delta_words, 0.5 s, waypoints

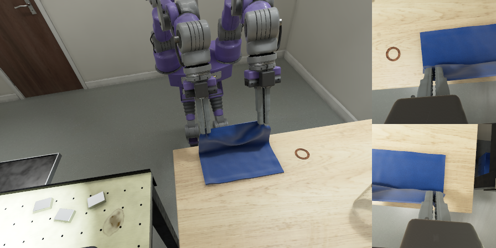R 4 420 399, 5 91 -41, -99 0 -11, 3. L 165 420 417, 4 91 -41, -99 0 -11, 4. Camera 682, -8 70 71, 99 12 0

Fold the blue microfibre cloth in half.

R right 13 down 51 near 51 tipnear 6 ccw 2 tipright 1 close 3 L right 12 down 51 near 40 tipnear 6 ccw 2 tipright 1 close 4
